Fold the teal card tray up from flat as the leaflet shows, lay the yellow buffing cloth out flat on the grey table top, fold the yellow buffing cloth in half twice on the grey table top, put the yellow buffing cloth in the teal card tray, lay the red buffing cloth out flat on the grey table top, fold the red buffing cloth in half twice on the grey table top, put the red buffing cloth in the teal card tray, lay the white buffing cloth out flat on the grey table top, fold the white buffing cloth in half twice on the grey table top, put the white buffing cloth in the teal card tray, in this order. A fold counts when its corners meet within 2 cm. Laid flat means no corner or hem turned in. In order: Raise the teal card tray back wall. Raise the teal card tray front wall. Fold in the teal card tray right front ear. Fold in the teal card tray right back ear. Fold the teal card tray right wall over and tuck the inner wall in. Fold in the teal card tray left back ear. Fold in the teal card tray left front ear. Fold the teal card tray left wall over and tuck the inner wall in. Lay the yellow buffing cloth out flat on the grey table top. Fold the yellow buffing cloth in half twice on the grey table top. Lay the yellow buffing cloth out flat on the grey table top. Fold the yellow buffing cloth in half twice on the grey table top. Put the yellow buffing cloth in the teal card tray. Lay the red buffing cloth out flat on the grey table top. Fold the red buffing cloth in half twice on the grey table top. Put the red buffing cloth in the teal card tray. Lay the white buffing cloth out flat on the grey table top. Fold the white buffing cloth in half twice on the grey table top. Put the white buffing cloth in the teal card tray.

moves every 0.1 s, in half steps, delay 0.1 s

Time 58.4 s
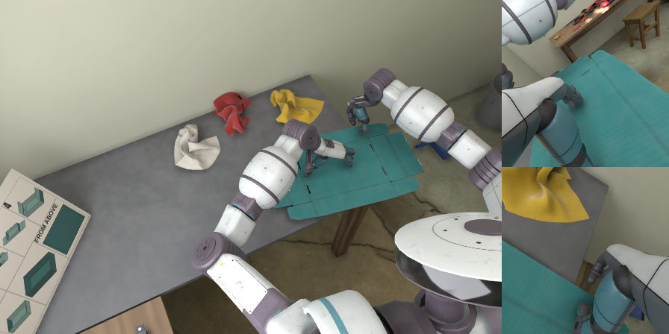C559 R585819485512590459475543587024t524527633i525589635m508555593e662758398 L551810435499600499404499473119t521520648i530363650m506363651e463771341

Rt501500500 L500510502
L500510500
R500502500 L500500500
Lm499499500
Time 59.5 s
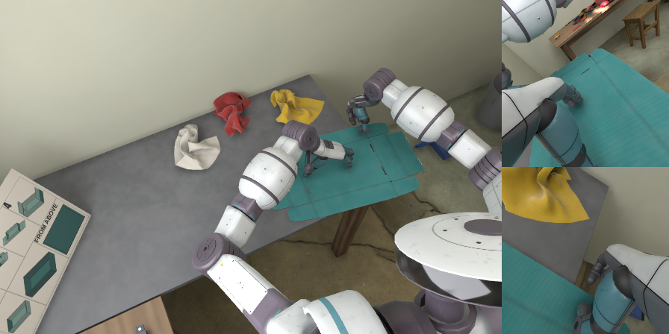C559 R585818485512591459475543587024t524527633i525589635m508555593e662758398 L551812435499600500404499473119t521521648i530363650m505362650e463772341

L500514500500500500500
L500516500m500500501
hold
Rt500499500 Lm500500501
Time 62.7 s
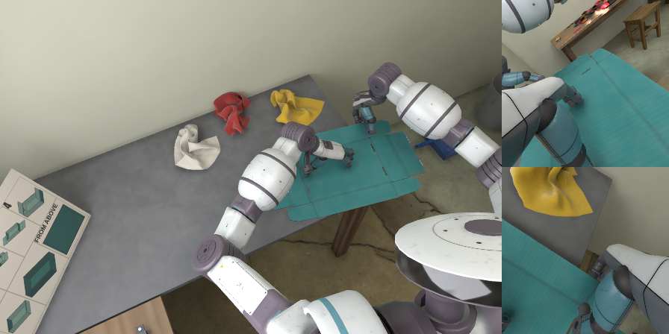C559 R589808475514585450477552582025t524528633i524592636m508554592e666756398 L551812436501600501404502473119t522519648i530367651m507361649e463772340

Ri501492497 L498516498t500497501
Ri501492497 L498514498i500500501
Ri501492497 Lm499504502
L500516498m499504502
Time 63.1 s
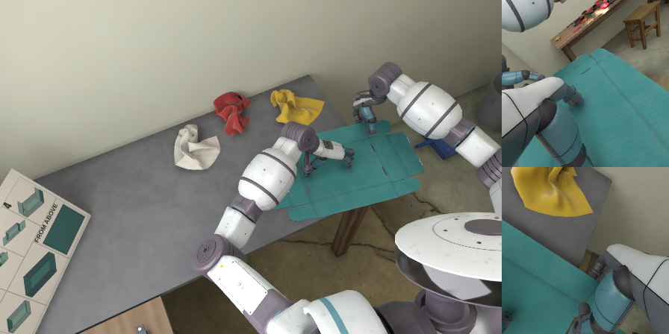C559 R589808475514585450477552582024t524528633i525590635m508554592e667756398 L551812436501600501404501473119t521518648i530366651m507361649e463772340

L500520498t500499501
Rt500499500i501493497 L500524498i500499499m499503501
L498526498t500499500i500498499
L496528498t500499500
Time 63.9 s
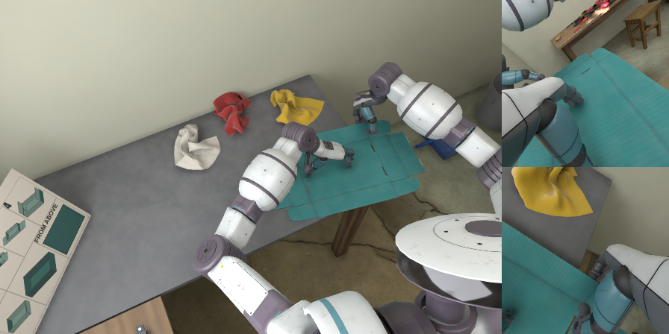C559 R589808474514585450477552582024t524527633i525589635m508554592e667756398 L551812436501600501404501473119t521520648i530365650m507362649e463773340

hold
Ri501494497
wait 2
R496496500502500500500
R496492496504500500500
R497490492508502503500i501495498
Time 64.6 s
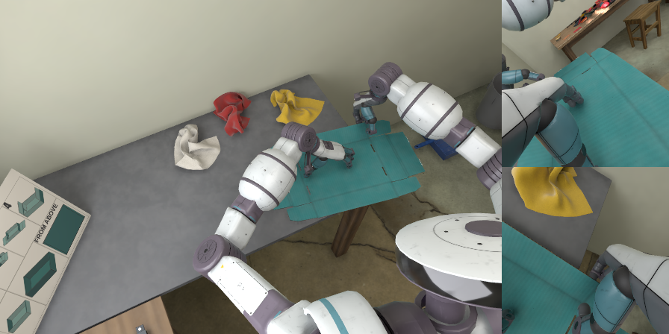C559 R589808474514586450477552583024t524527633i525588635m508554592e667756398 L551812436501600501404501473119t521520648i530365650m507362649e463773340

R497488488510502503500
R497488486510500503500
R495488485510498503500m500501501
R497490486510498503500e529496489
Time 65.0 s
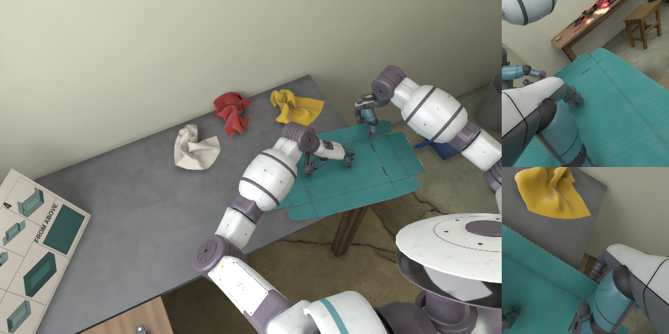C559 R589805472512589456478546586024t524527633i525589635m508554592e671757396 L551812436501600501404501473119t521520648i530365650m507362649e463773340

R499492486510498505500
R502494484510500505500
R502494484510500503500
R502496484510500503500
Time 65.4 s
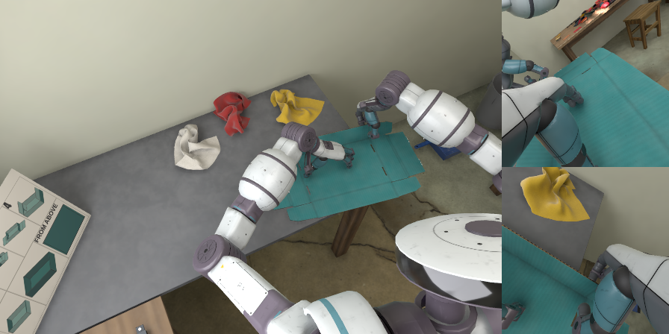C559 R589804468510592463476538589025t524527633i525589635m508555593e678757392 L551812436501600501404501473119t521520648i530365650m507362649e463773340

R502498484508498503500
R504500484508498503500
R504502482510500503500
R504504482510500503500
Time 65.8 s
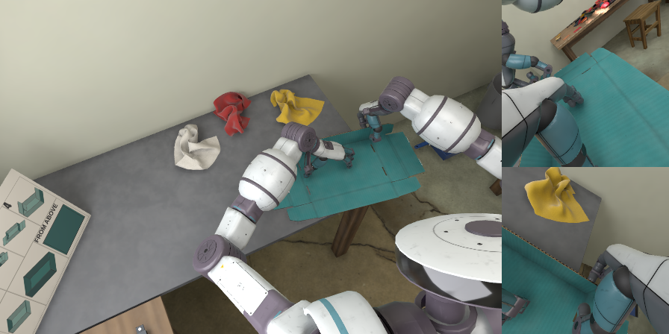C559 R590803466509594468476533591025t524527633i525589635m508555593e682757390 L551812436501600501404501473119t521520648i530365650m507362649e463773340

R504504480508500503500
R504506480508500503500
R504508482508500503500i500495499
R504508482508498503500
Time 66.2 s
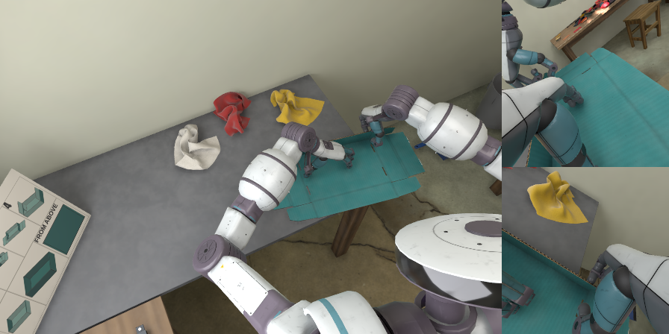C559 R591803462507596475475526593025t524527633i525589635m508555593e687758386 L551812436501600501404501473119t521520648i530365650m507362649e463773340

R504508482508500503500
R504510484506500501500
R503510490504500500500
R503508494
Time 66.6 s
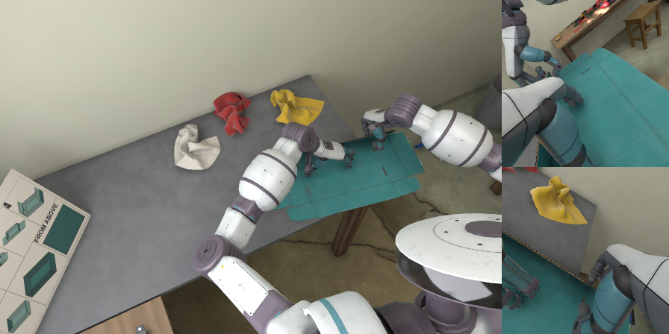C559 R591804459505598480475520595025t524527633i525589635m508555593e691758383 L551812436501600501404501473119t521520648i530365650m507362649e463773340

Ri501494498
R500508498500500500500
R500508500
hold
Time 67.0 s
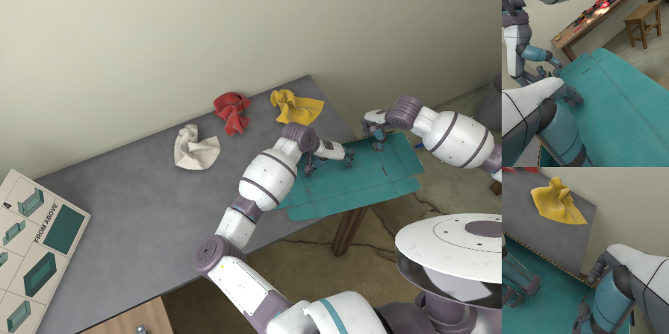C559 R592804459505598481475520595024t524527633i525589635m508555593e692759382 L551812436501600501404501473119t521520648i530365650m507362649e463773340

hold
R500506504
R499506508498500500500
R497506514i500496499
R496508518498498500500
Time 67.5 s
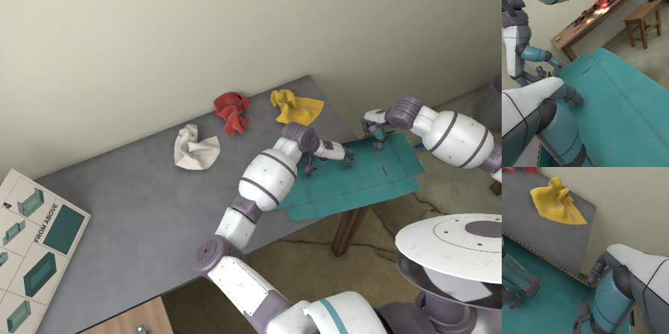C559 R592804460505598481475520595024t524527633i525587634m508555593e691759382 L551812436501600501404501473119t521520648i530365650m507362649e463773340

R496508520i500498500
R494510519498500500500i500499501
R494510519i500500501
R494510517i500501501
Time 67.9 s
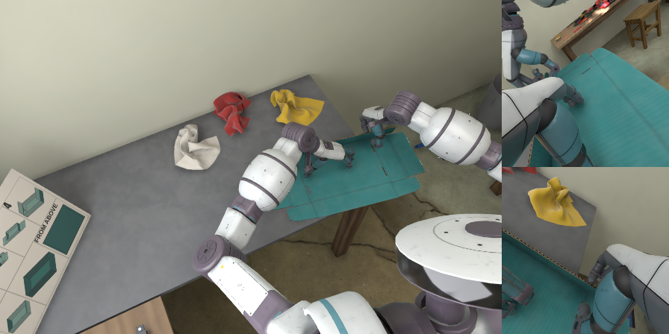C559 R591804463505598480474520594023t524527633i525586634m508555593e689759384 L551812436501600501404501473119t521520648i530365650m507362649e463773340

R494510516
R495510512i499501500
Ri499501500
hold
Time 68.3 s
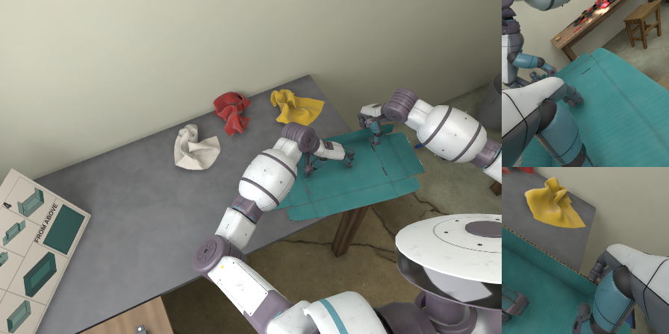C559 R589805466505598480474521594024t524527633i525588635m508555593e687759386 L551812436501600501404501473119t521520648i530365650m507362649e463773340

L498534498
Rm500499499
hold
R502506498500500500500
R505506494502500500500
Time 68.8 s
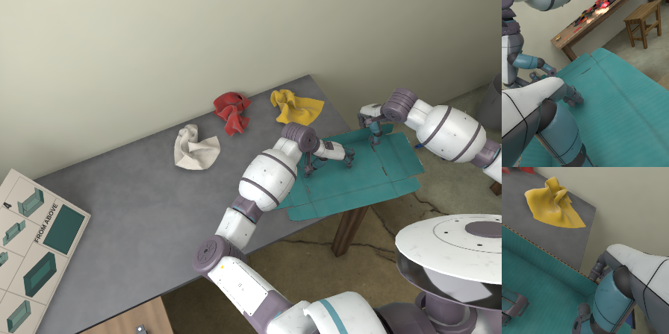C559 R589805466505598480474521594024t524527633i525589635m508554593e687759385 L551812436501600501404501473119t521520648i530365650m507362649e463773340

R505506488506500501500
R508508483508500501500e526496485
R508508481506500503500i500499500
R508508483504500502500
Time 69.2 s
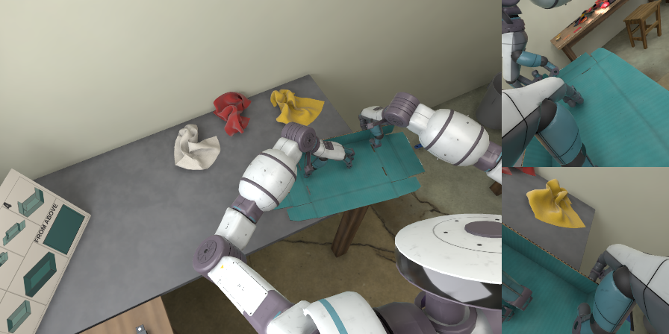C559 R590805463505599485474516595025t524527633i525590635m508554592e691759383 L551812436501600501404501473119t521520648i530365650m507362649e463773340

R506508485
R506508485
R508510485i500496499
R508514485
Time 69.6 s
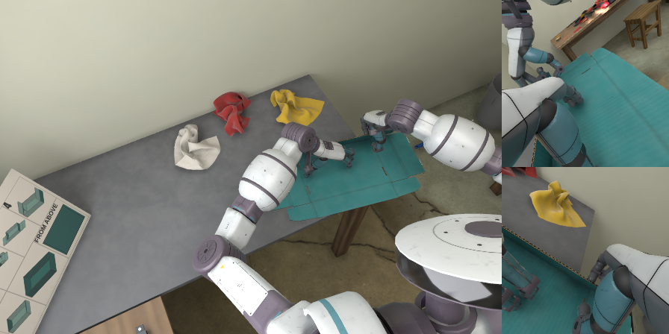C559 R591805460504599486474514595026t524527633i524592636m508554592e693759381 L551812436501600501404501473119t521520648i530365650m507362649e463773340

R508514485i501494499
R506516485
R505514486i501494499
R503512490i501493499
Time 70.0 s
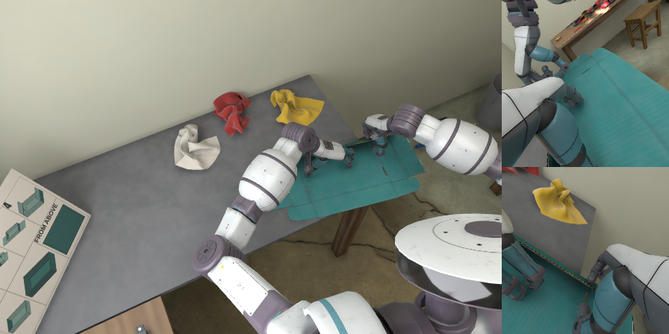C559 R592807457504599486474514595026t524527633i525592636m508554592e696759379 L551812436501600501404501473119t521520648i530365650m507362649e463773340

R502510496
Ri501492498
hold
Ri501492498
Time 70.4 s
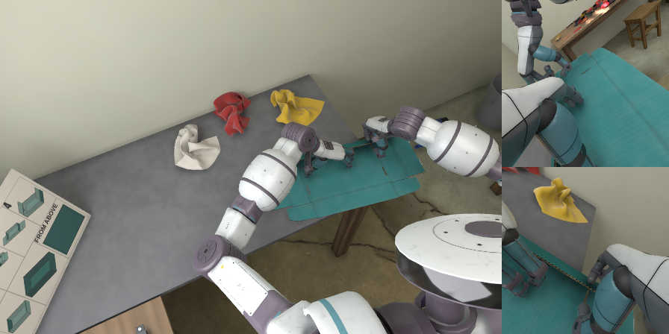C559 R593807456503599487474514596025t524527633i525591635m508554592e696759378 L551812436501600501404501473119t521520648i530365650m507362649e463773340

R500508498
R500504500i501492499
R498500502i501491499
R497496508
R495492514
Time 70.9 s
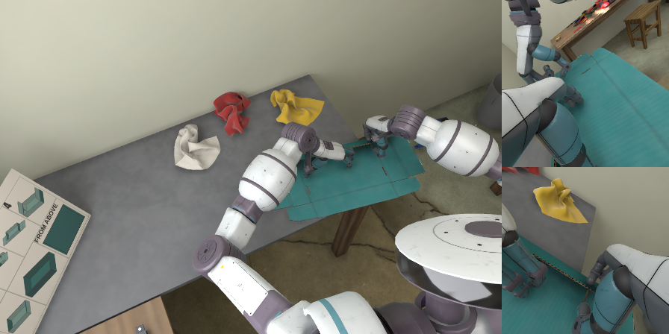C559 R593807456504599486474514596023t524527633i525587635m508554592e696759378 L551812436501600501404501473119t521520648i530365650m507362649e463773340

R494492519i500497499
R492494523i500499499
R492498523
R492502523i500501500
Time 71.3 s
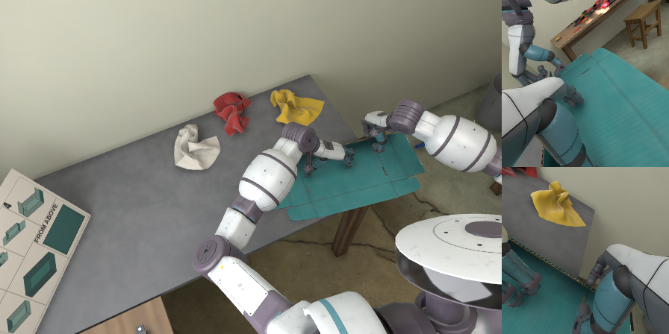C559 R591804460504599486474514595022t524527633i526584634m508554592e694759380 L551812436501600501404501473119t521520648i530365650m507362649e463773340

R493504525i499502501
R493506525i499503501
R494506521
R496506516i499502501
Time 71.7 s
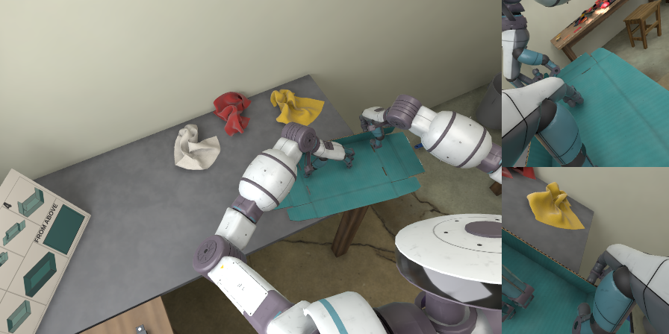C559 R590804464504599486474515595023t524527633i525588635m508554592e690760383 L551812436501600501404501473119t521520648i530365650m507362649e463773340

R499506510
hold
R500504504
hold
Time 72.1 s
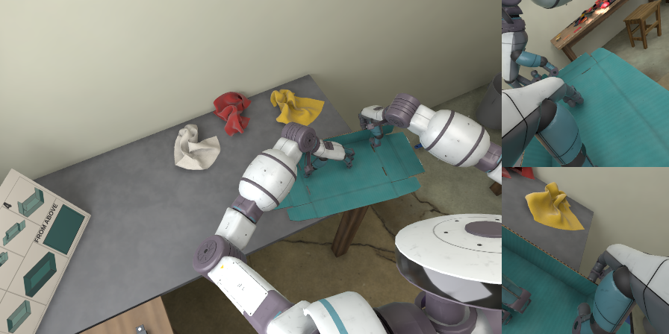C559 R590805465504599486474515595024t524527633i525589636m508554592e690760383 L551812436501600501404501473119t521520648i530365650m507362649e463773340

Ri500500499
hold
R500506504
hold
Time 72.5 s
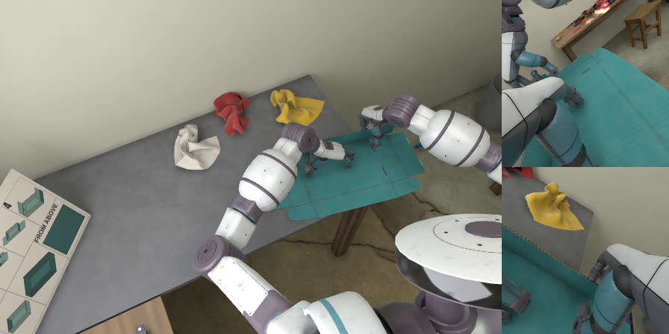C559 R590805465504599486474515595024t524527633i525590635m508554592e689760383 L551812436501600501404501473119t521520648i530365650m507362649e463773340

R500506504
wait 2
Ri500499500
R500504500
R502506496
R505506488
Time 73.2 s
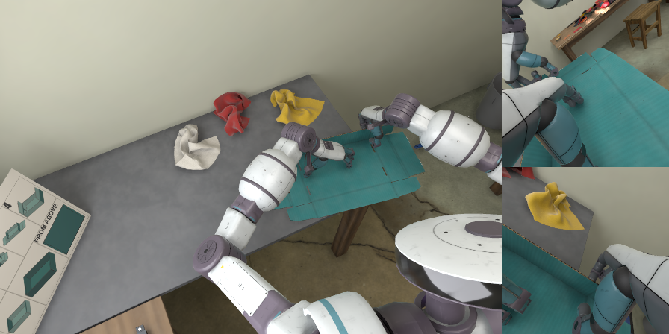C559 R590805465504599486474514595024t524527633i525590635m508554592e690760383 L551812436501600501404501473119t521520648i530365650m507362649e463773340

R506508483502500500500e517494492
R506510479i500498501
R506512477
R506514479498500500500
